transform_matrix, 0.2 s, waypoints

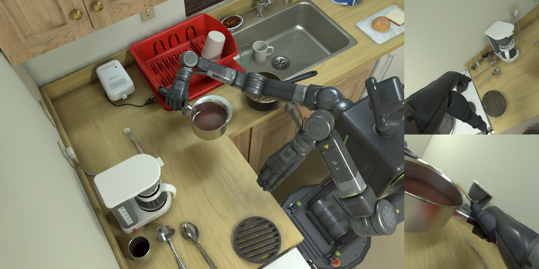R 525 -553 177, 34 27 -90, 69 58 43, 0, tips 54 100 78, 22 32 66, 5 35 68, -11 35 64, -28 39 63. L 435 -42 415, 0 0 -100, -100 0 0, 96, tips 15 12 123, 21 -106 124, 4 -106 125, -13 -107 122, -28 -104 102. Camera 840 324 1485, -22 -48 -85, -86 50 -6
right matrix: -0.643 0.687 0.338 0.525 0.766 0.582 0.274 -0.553 -0.009 0.435 -0.900 0.177; gripper: 0.000; thumb: 0.054 0.100 0.078; index: 0.022 0.032 0.066; middle: 0.005 0.035 0.068; ring: -0.011 0.035 0.064; little: -0.028 0.039 0.063
left matrix: 0.000 -1.000 -0.002 0.435 -1.000 0.000 0.004 -0.042 -0.004 0.002 -1.000 0.415; gripper: 0.096; thumb: 0.015 0.012 0.123; index: 0.021 -0.106 0.124; middle: 0.004 -0.106 0.125; ring: -0.013 -0.107 0.122; little: -0.028 -0.104 0.102

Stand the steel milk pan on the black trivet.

right matrix: -0.657 0.684 0.317 0.526 0.754 0.585 0.300 -0.544 0.019 0.436 -0.900 0.180; index: 0.022 0.034 0.064; middle: 0.005 0.037 0.063; ring: -0.011 0.036 0.061; little: -0.028 0.039 0.061
left matrix: 0.000 -1.000 -0.002 0.435 -1.000 0.000 0.003 -0.042 -0.003 0.002 -1.000 0.415
